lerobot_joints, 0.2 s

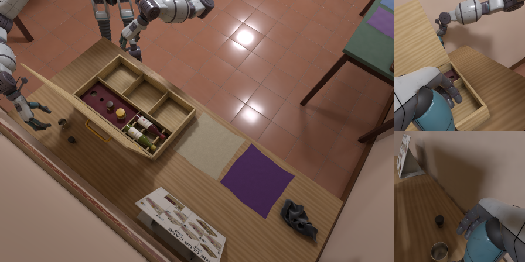R joints 69 51 -41 81 74 -57 28, 848 -356 929, -4 49 -87, 99 -6 -8, 57, tips 21 19 153, 30 97 155, 6 97 155. L joints 54 53 -29 138 77 -79 11, 472 119 1021, -14 -10 -98, -57 82 0, 59, tips 21 -18 153, 30 -98 154, 5 -98 155. Torso joints 481. Base. Camera 1560 218 2197, -38 14 -91, 18 98 8
{"right_j1.pos": 69.0, "right_j2.pos": 51.1, "right_j3.pos": -40.8, "right_j4.pos": 80.8, "right_j5.pos": 74.4, "right_j6.pos": -56.9, "right_j7.pos": 28.2, "right_grip.pos": 48, "right_thumb_x.pos": 21.2, "right_thumb_y.pos": 19.4, "right_thumb_z.pos": 153.3, "right_index_x.pos": 29.7, "right_index_y.pos": 96.5, "right_index_z.pos": 154.8, "right_middle_x.pos": 5.6, "right_middle_y.pos": 96.5, "right_middle_z.pos": 154.5, "left_j1.pos": 53.6, "left_j2.pos": 53.3, "left_j3.pos": -29.1, "left_j4.pos": 137.6, "left_j5.pos": 76.8, "left_j6.pos": -78.9, "left_j7.pos": 10.7, "left_grip.pos": 50, "left_thumb_x.pos": 21.2, "left_thumb_y.pos": -18.4, "left_thumb_z.pos": 152.8, "left_index_x.pos": 29.7, "left_index_y.pos": -98.2, "left_index_z.pos": 154.5, "left_middle_x.pos": 5.3, "left_middle_y.pos": -97.7, "left_middle_z.pos": 154.7, "t1.pos": 480.6, "forward.pos": 0.0, "left.pos": 0.0, "turn_left.pos": 0.0}

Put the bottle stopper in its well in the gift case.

{"right_j1.pos": 69.4, "right_j2.pos": 50.4, "right_j3.pos": -41.0, "right_j4.pos": 80.1, "right_j5.pos": 74.0, "right_j6.pos": -56.9, "right_j7.pos": 28.2, "right_grip.pos": 47, "right_thumb_x.pos": 21.1, "right_thumb_y.pos": 19.7, "right_thumb_z.pos": 153.3, "right_index_x.pos": 29.8, "right_index_y.pos": 96.3, "right_index_z.pos": 154.8, "right_middle_x.pos": 5.6, "right_middle_y.pos": 96.4, "right_middle_z.pos": 154.5, "left_j1.pos": 53.5, "left_j2.pos": 53.3, "left_j3.pos": -29.0, "left_j4.pos": 137.6, "left_j5.pos": 76.8, "left_j6.pos": -78.9, "left_j7.pos": 10.7, "left_grip.pos": 50, "left_thumb_x.pos": 21.3, "left_thumb_y.pos": -18.6, "left_thumb_z.pos": 152.8, "left_index_x.pos": 29.7, "left_index_y.pos": -97.5, "left_index_z.pos": 154.5, "left_middle_x.pos": 5.4, "left_middle_y.pos": -97.0, "left_middle_z.pos": 154.6, "t1.pos": 480.6, "forward.pos": 0.0, "left.pos": -0.1, "turn_left.pos": 0.0}
